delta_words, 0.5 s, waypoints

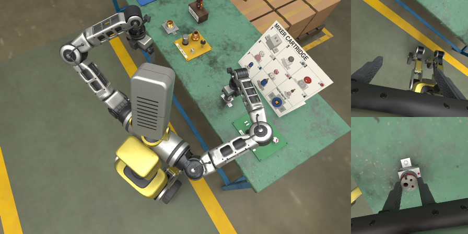R 293 994 515, 0 100 0, 87 0 49, 34. L -156 760 615, 0 100 0, 78 0 -62, 110. Base. Camera 1048, 0 93 37, 100 1 0

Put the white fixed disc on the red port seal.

R down 5 near 1 cw 1 close 6 B500500500
